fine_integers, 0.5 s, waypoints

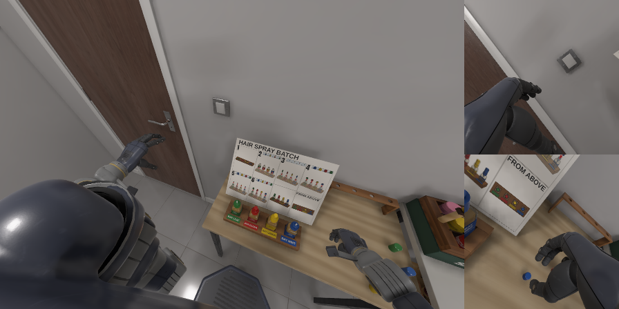R 382 -275 64, 0 0 -100, 100 2 0, 32, tips 15 24 124, 24 70 125, 6 70 126, -10 40 66, -22 40 59. L 365 451 293, 71 1 -71, -71 -1 -71, 96, tips 15 12 123, 21 -106 124, 4 -106 125, -13 -107 122, -28 -104 102. Base. Camera 105 30 733, 62 26 -74, 39 -92 0
38244,-27461,6395,21997,22404,3,3172,1460,2362,12415,2383,7032,12532,624,7038,12561,-970,4049,6573,-2180,3954,5917,36518,45145,29330,-17661,17479,-7246,9600,1505,1200,12308,2110,-10567,12423,400,-10621,12530,-1255,-10689,12155,-2815,-10437,10222,0,0,0

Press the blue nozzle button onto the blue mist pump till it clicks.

38053,-28012,4047,22102,22315,-5,3167,1476,2287,12418,2392,7073,12532,621,7107,12554,-973,4050,6558,-2166,3955,5927,36498,45190,29310,-17662,17476,-7247,9600,1505,1200,12308,2110,-10566,12424,400,-10620,12530,-1255,-10690,12154,-2815,-10437,10222,-6,-12,-1
